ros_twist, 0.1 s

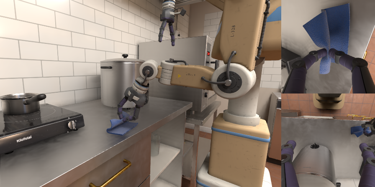R 347 0 1296, 0 0 -100, 0 100 0, 126, tips 0 -74 146, 0 74 147. L 402 268 951, 50 4 -87, -86 -11 -50, 1, tips 0 8 143, 0 -9 145. Camera -11 733 1159, 57 -81 -16, -82 -58 1

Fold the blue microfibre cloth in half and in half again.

right_twist: {linear: {x: -0.002, y: -0.007, z: 0.000}, angular: {x: 0.00, y: 0.00, z: 0.00}}
right_gripper: {position: 0.126}
right_thumb: {thumb_x: 0.000, thumb_y: 0.000, thumb_z: 0.000}
right_index: {index_x: 0.000, index_y: 0.000, index_z: 0.000}
left_twist: {linear: {x: -0.028, y: -0.005, z: -0.070}, angular: {x: 0.01, y: -0.06, z: -0.01}}
left_gripper: {position: 0.000}
left_thumb: {thumb_x: 0.000, thumb_y: 0.000, thumb_z: 0.000}
left_index: {index_x: 0.000, index_y: 0.000, index_z: 0.000}
